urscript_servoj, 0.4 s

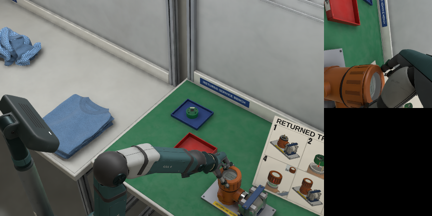R joints 13 -1 130 2 -47, 526 -118 154, 22 -50 -84, 92 40 0, 54, tips 15 1 125, 15 96 127, 6 44 63. Torso joints 611. Base. Camera -387 -685 1570, 51 49 -71, 66 -75 -5
servoj([0.2183, -0.0127, 2.2742, 0.0436, -0.8277])
rq_move(112)
set_thumb([0.015, 0.001, 0.125])
set_index([0.015, 0.096, 0.127])
set_middle([0.006, 0.044, 0.063])
set_torso([0.611])
set_base([0.000, 0.000, 0.0000])

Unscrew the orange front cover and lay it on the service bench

servoj([0.2299, 0.0034, 2.2132, 0.1510, -0.7009])
rq_move(152)
set_thumb([0.016, 0.020, 0.125])
set_index([0.016, 0.081, 0.129])
set_base([0.000, 0.000, -0.0005])
